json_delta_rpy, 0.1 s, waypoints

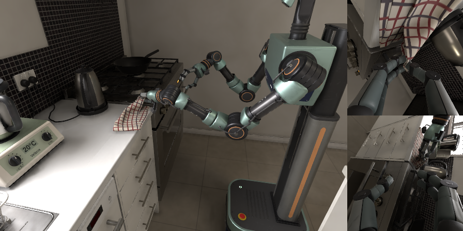R 546 -130 1000, 63 59 -51, 37 34 86, 52, tips 0 -35 146, 12 34 147, -12 34 147. L 731 54 974, 76 -54 -36, 64 53 55, 0, tips 0 6 146, 12 -4 148, -12 -5 148. Camera 345 1008 1432, 20 -85 -49, -97 -22 -2

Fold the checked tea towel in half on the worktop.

{"right": {"position": {"x": -0.1, "y": 0.1, "z": 0.0}, "rotation": {"roll": -0.1, "pitch": 0.0, "yaw": 0.0}, "thumb": {"thumb_x": 0.0, "thumb_y": -0.3, "thumb_z": 0.0}, "index": {"index_x": 0.0, "index_y": -0.1, "index_z": 0.0}, "middle": {"middle_x": 0.0, "middle_y": -0.1, "middle_z": 0.0}}, "left": {"position": {"x": -1.3, "y": 33.2, "z": 62.1}, "rotation": {"roll": -6.2, "pitch": -0.9, "yaw": 7.2}, "thumb": {"thumb_x": 0.0, "thumb_y": -32.5, "thumb_z": -22.1}, "index": {"index_x": 0.0, "index_y": 27.8, "index_z": -16.6}, "middle": {"middle_x": 0.0, "middle_y": 26.8, "middle_z": -16.0}}}
